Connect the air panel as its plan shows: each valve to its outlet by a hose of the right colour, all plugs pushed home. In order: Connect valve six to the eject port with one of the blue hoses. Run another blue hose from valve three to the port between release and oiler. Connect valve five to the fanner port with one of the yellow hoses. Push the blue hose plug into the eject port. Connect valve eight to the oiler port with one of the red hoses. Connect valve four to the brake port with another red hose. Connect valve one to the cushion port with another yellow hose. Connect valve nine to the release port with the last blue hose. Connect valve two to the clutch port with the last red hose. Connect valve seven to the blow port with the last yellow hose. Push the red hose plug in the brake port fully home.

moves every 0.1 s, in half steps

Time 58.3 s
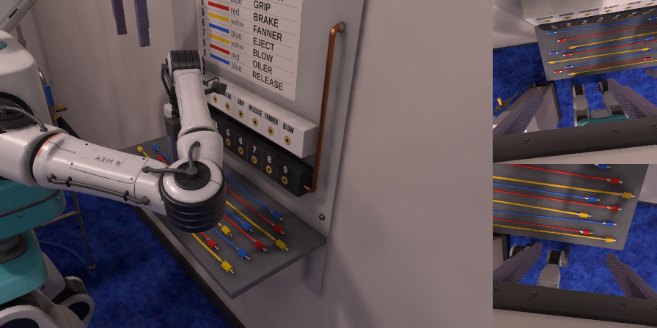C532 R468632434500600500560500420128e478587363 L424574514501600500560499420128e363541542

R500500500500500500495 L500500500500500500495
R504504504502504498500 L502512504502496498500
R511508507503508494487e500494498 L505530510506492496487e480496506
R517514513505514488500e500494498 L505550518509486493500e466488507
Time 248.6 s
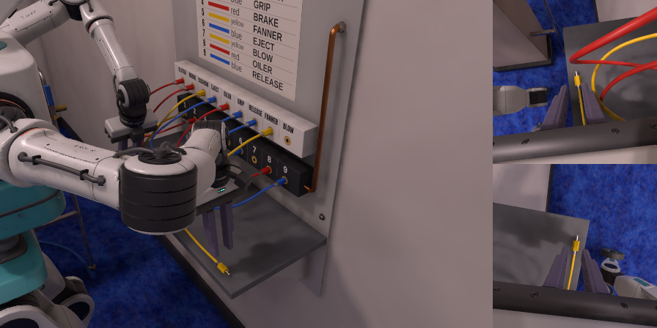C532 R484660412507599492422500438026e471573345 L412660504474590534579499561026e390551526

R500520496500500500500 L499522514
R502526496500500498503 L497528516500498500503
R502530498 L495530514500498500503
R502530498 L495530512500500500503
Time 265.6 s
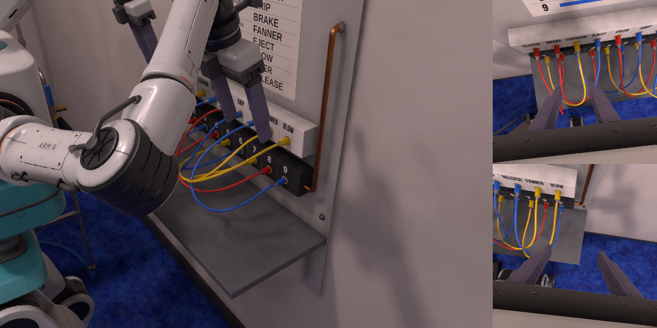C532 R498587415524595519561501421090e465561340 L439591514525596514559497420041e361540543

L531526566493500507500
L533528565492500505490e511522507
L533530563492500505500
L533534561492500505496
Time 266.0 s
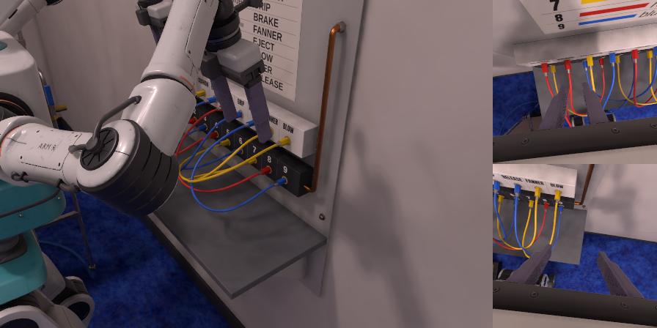C532 R498587415524595519561501421090e465561340 L446597528520598508559495420026e363546545

L532544552494500502500
L529550536496500500500
L522544518
L513536507
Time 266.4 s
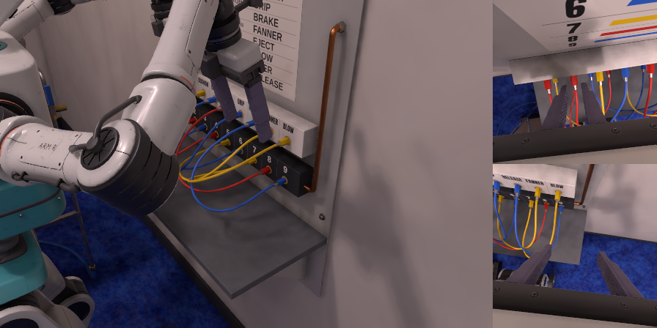C532 R498587415524595519561501421090e465561340 L452607535518598505559493420026e368553546

L504520502
hold
L500500500
hold
L500500500500500500503
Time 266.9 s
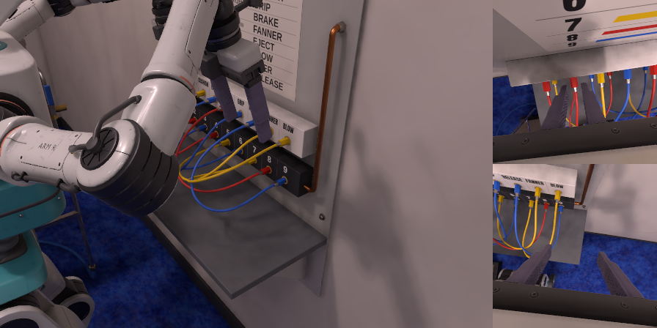C532 R498587415524595519561501421090e465561340 L452609535519598505559493420026e368554546

L502504502
L504510502
L504518502500500500495
L506522502500500500493
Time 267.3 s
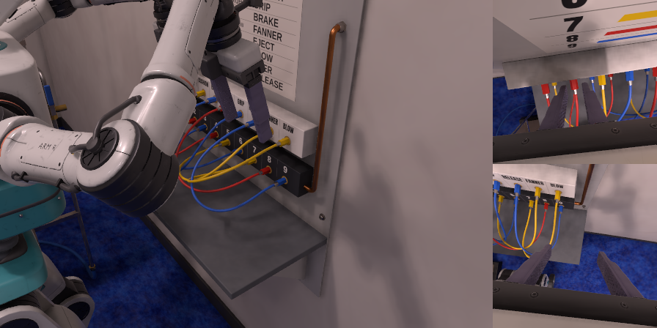C532 R498587415524595519561501421090e465561340 L453612535519598505559493420029e368555546

L506524503
L506522503
L504516502
L502510502
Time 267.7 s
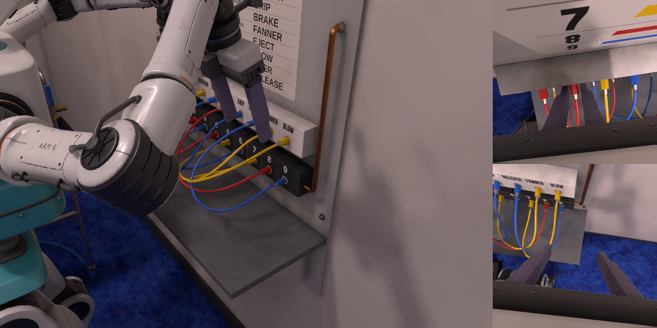C532 R498587415524595519561501421090e465561340 L454616536519598505559493420022e369557547

L502506502
hold
L500500500
L500498500500500500478
L500498500
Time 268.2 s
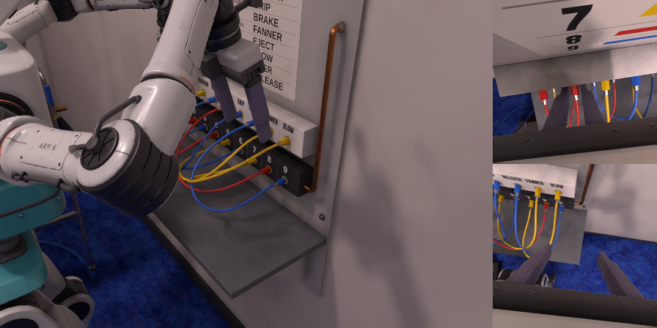C532 R498587415524595519561501421090e465561340 L454617536519598505559493420022e369558547

hold
hold
hold
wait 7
L502500500
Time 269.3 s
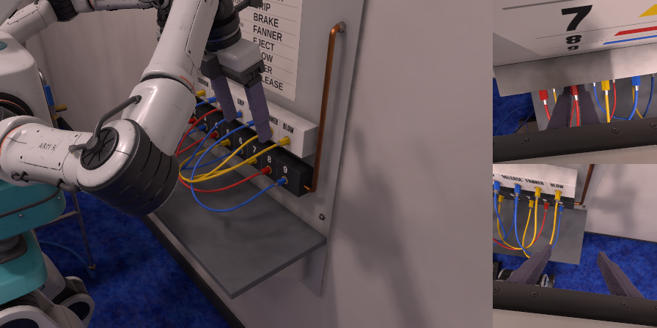C532 R498587415524595519561501421090e465561340 L454617536519598505559493420014e369558547

L504500502
L506500503502500498500
L508500505
L511500507
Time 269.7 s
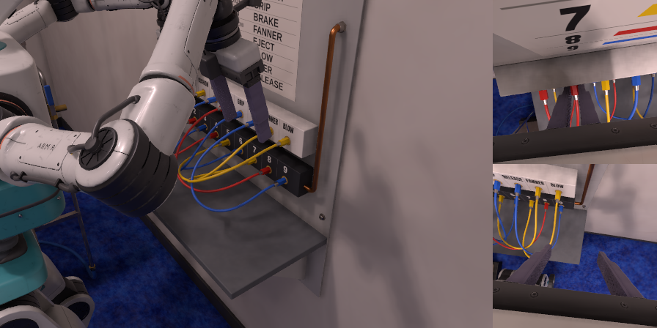C532 R497587415524595520561501421090e465561340 L454617536518598505559493420014e370558546

L513500509502500496500
L513500509
L515500511
R504502502 L517500513503498494500
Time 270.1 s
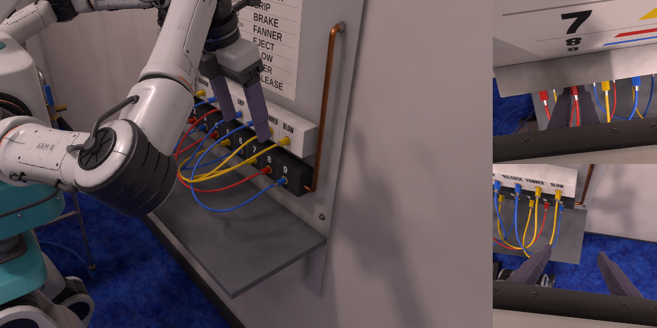C532 R497587415525595520561501421090e465561340 L454617536518598505559493420014e370558546

L519500514
L521500514
hold
hold
L515500511
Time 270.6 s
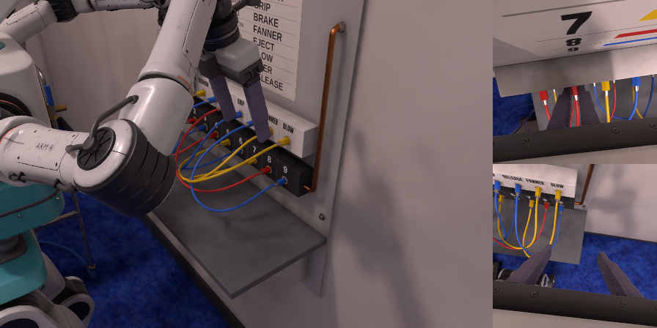C532 R497587415525595520561501421090e465561340 L454617536518598505560493420014e370558546

L511500507503500494500
L506500503502500496500
L502500498
L496500494500500498500
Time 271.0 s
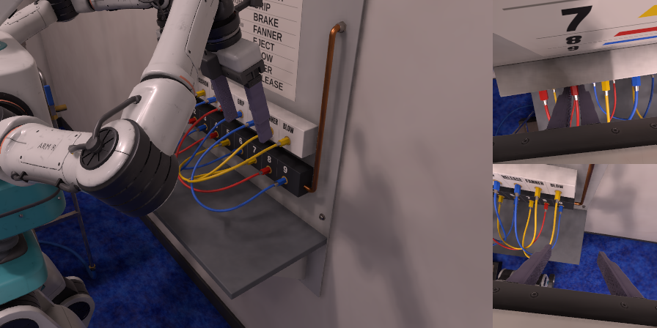C532 R498587415524595519561501421090e465561340 L454617536519598506560493420014e369558547

L491500491
L491500491498500502500
hold
hold
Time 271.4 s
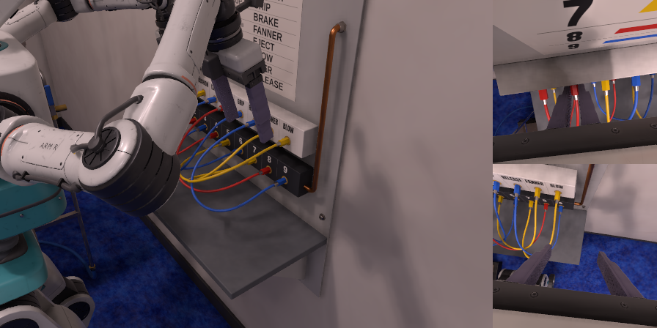C532 R498587415524595519561501421090e465561340 L454617536520598506560493420014e368558547

L502500500
L508500505
L511500507
hold
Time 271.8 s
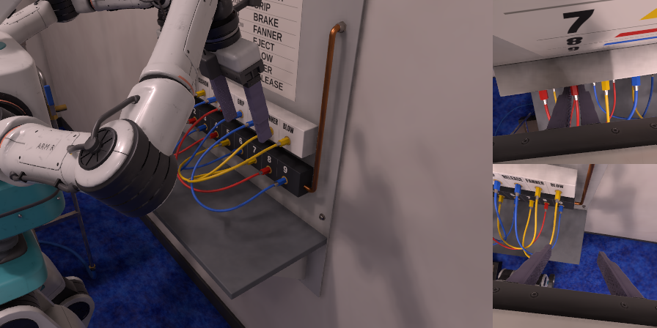C532 R497587415525595520561501421090e465561340 L454617536518598505560493420014e370558546

L504500502
L500500498502500498514
L498500498502500498512
hold
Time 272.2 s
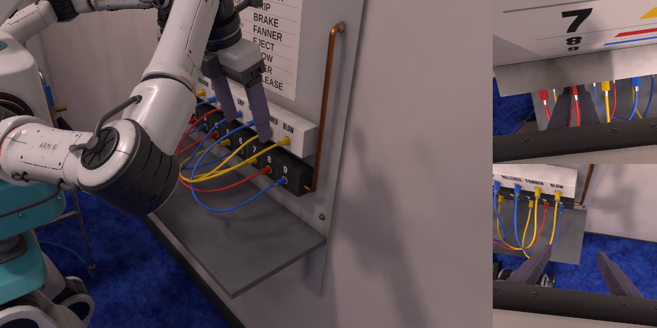C532 R498587415524595519561501421090e465561340 L454617536519598506560493420014e369558547

L500500498
hold
hold
L498498500
L496482498e496486498
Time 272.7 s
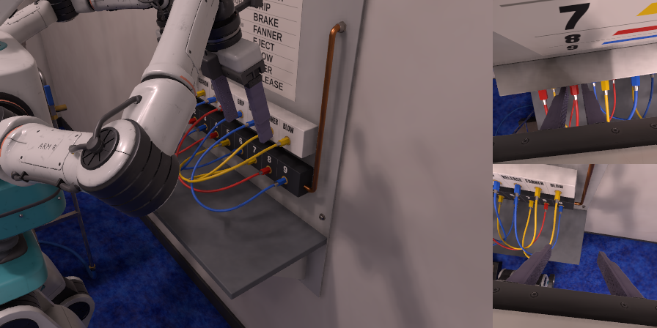C532 R498587415524595519561501421090e465561340 L454617536519598506560493420026e369558547

L494464497e496478496
L487452493e492476495
L479446488500500500507e488474495
L474446476504500502500e486470495
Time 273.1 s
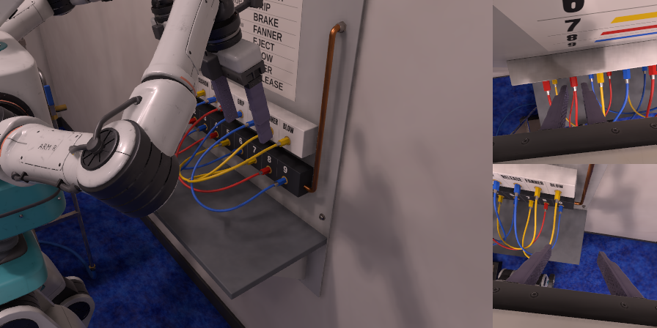C532 R498587415524595519561501421090e465561340 L451607534519598506560493420026e367552546

R500498500500500498500 L471450464506500502518
L468458454508500499500
R500502500 L466462451510500499529
L464464451510500499500
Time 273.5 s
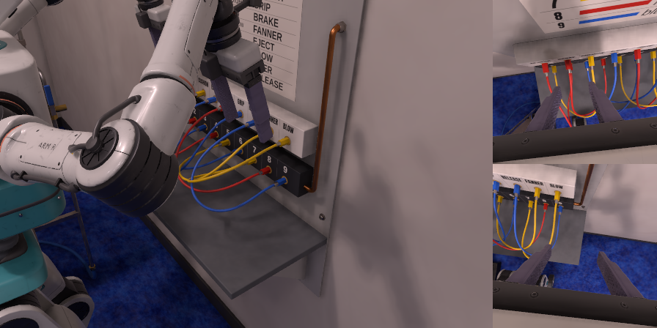C532 R498587415525595519561500421090e464561340 L444597525520597512560498420055e364546545

L464466453508500497513
L462468455506500496500
L460470453503500494514
L458472453503500494500e473472492
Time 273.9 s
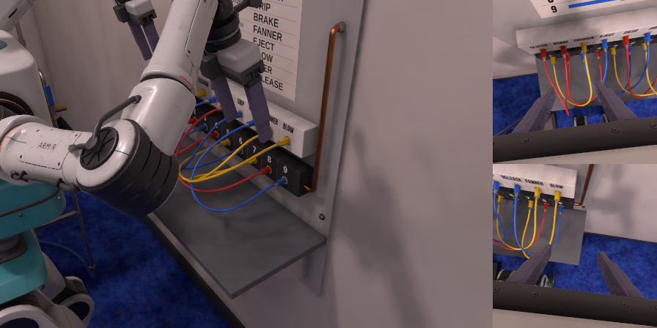C532 R498587415525595519561500421090e464561340 L435589515524595518560500420082e359540544

L460474455505500494508
L467482463504500496500
L478490476502500498500
L489496489
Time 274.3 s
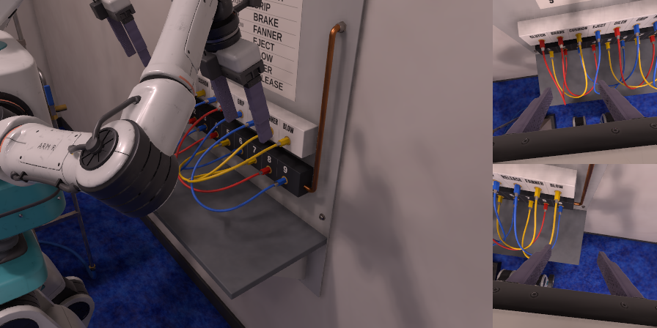C532 R498587415525595519561500421090e465561340 L428585507528594521560500420090e355535542

L496498498500500500500
L500500500
hold
hold
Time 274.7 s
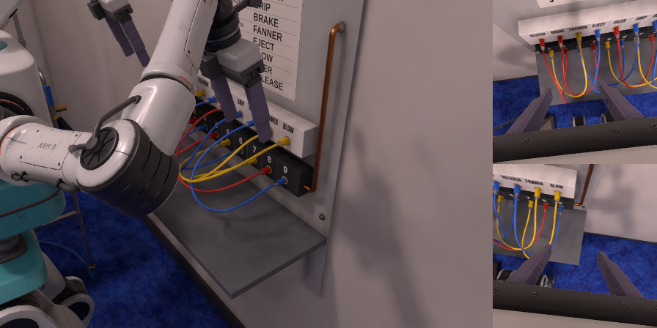C532 R498587415525595519561500421090e465561340 L428585507528594521560500420090e355535542

hold
hold
hold
hold
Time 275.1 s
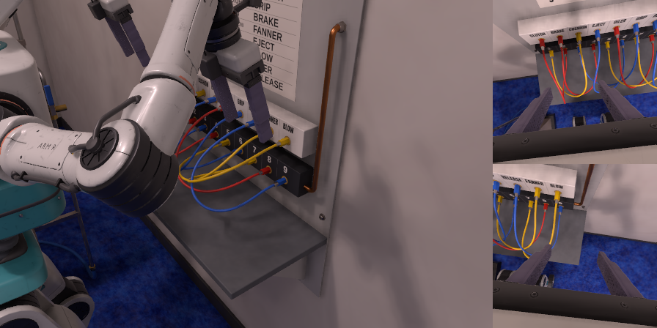C532 R498587415525595519561500421090e465561340 L428585507528594521560500420090e355535542

hold
hold
hold
hold
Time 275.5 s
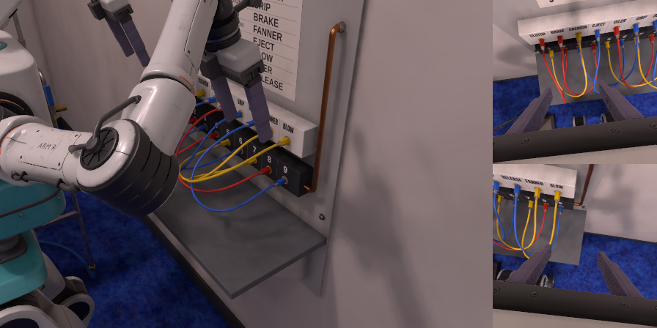C532 R498587415525595519561500421090e465561340 L428585507528594521560500420090e355535542

done
